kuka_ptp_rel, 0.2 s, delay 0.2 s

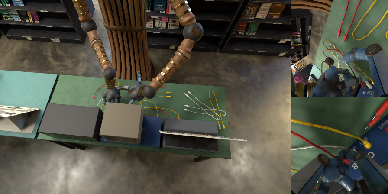R joints -25 6 -6 82 -20 -57 37, 677 15 838, 59 1 -81, 81 1 59, 0, tips 0 16 154, 11 -1 179, 0 -24 111, -9 -1 178. L joints 51 58 -111 80 102 -68 -75, 550 145 918, -36 -53 -77, 4 82 -58, 25, tips 0 22 163, 146 0 157, 0 -23 163, -146 0 157. Torso joints 589. Base. Camera 1104 346 2061, -41 -7 -91, -11 99 -3

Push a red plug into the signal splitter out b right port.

R: PTP_REL {A1 0.11, A2 0.29, A3 0.07, A4 -0.35, A5 0.12, A6 0.11, A7 -0.19}
L: GRIP(25.6)
